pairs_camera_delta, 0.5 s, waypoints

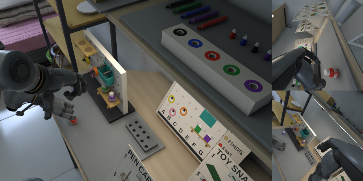R -191 26 646, 0 69 73, 56 -60 57, 96, tips 17 -13 122, 29 105 124, 6 107 125, -13 40 67. L -293 99 1058, 41 27 87, -82 -30 48, 28, tips 17 -15 123, 26 -77 125, 6 -43 74, -13 -40 66. Camera 921, 0 -69 -73

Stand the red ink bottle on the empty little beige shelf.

R: position x=+0 y=+0 z=+0 thumb thumb_x=+0 thumb_y=+0 thumb_z=+0 index index_x=+1 index_y=+2 index_z=-1 ring ring_x=+0 ring_y=+0 ring_z=+0 | L: position x=+7 y=+32 z=+39 rotation rx=+0.5 ry=+0.0 rz=+0.0 grip=+1 thumb thumb_x=+0 thumb_y=+0 thumb_z=+0 index index_x=+0 index_y=+0 index_z=+0 middle middle_x=+0 middle_y=+0 middle_z=+0 ring ring_x=+0 ring_y=+0 ring_z=+0
